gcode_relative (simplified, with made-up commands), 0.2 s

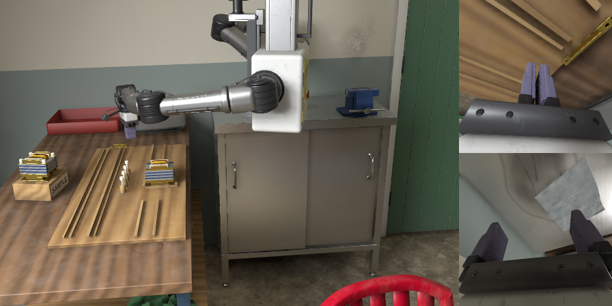R 48 -623 283, 0 0 -100, 0 100 0, 94. L 619 3 85, -1 0 -100, 62 -79 -1, 6. Base. Camera -195 1794 703, 20 -92 -35, -98 -21 -2

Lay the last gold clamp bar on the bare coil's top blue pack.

T2 G91 G1 X19.9 Y-26.0 Z-9.4 A0.2 B0.0 C-15.4 S7.8
